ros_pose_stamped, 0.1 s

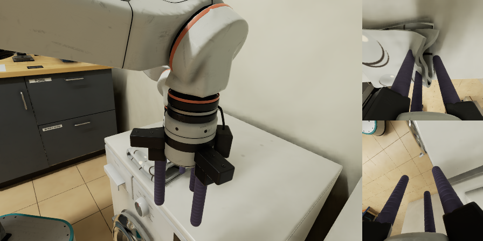R 773 -188 146, -1 0 -100, 43 90 0, 60. L 734 33 37, 0 0 -100, 82 -57 0, 44. Camera 777 -424 406, -6 90 -44, 99 10 6
right_pose: {position: {x: 0.7729, y: -0.1877, z: 0.1462}, orientation: {x: -0.219, y: -0.976, z: 0.000, w: 0.003}}
right_gripper: {position: 0.0604}
left_pose: {position: {x: 0.7345, y: 0.0334, z: 0.0373}, orientation: {x: -0.887, y: -0.462, z: 0.000, w: 0.000}}
left_gripper: {position: 0.0444}

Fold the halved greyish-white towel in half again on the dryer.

right_pose: {position: {x: 0.7730, y: -0.1877, z: 0.1462}, orientation: {x: -0.219, y: -0.976, z: 0.001, w: 0.004}}
left_pose: {position: {x: 0.7380, y: 0.0300, z: 0.0393}, orientation: {x: -0.890, y: -0.454, z: -0.012, w: -0.021}}
left_gripper: {position: 0.0524}
